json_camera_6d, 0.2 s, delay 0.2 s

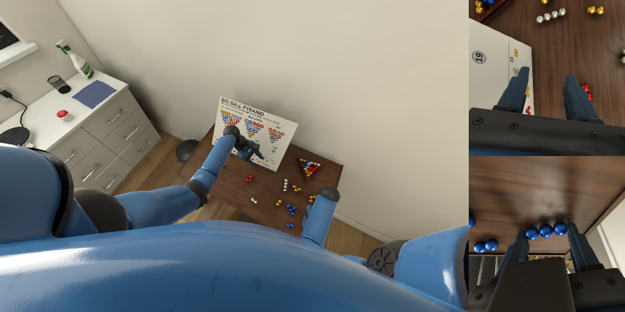R 369 335 820, -5 80 60, 99 11 -6, 56. L 120 30 877, 60 58 55, -60 78 -17, 49. Base. Head 9 62. Camera 903, 0 -47 -88
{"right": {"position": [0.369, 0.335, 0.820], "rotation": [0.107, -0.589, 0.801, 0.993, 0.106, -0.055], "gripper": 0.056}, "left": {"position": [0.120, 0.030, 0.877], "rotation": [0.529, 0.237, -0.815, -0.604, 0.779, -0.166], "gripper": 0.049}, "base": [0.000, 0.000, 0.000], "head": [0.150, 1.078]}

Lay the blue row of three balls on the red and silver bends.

{"right": {"position": [0.378, 0.283, 0.808], "rotation": [0.131, -0.689, 0.712, 0.991, 0.102, -0.084], "gripper": 0.046}, "left": {"position": [0.120, 0.030, 0.878], "rotation": [0.529, 0.237, -0.815, -0.604, 0.779, -0.166], "gripper": 0.049}, "base": [0.000, 0.000, 0.000], "head": [0.151, 1.078]}
